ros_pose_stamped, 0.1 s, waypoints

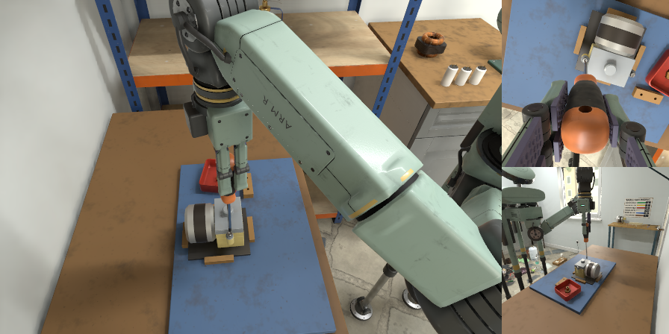R 667 -98 260, 0 0 -100, 16 -99 0, 31. Camera 710 239 632, -16 -67 -73, -97 23 0
pose: {position: {x: 0.6672, y: -0.0982, z: 0.2596}, orientation: {x: -0.997, y: -0.079, z: 0.002, w: 0.001}}
gripper: {position: 0.0311}

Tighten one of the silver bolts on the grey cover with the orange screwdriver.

pose: {position: {x: 0.6687, y: -0.1006, z: 0.2596}, orientation: {x: -0.945, y: -0.326, z: 0.000, w: 0.001}}
gripper: {position: 0.0200}
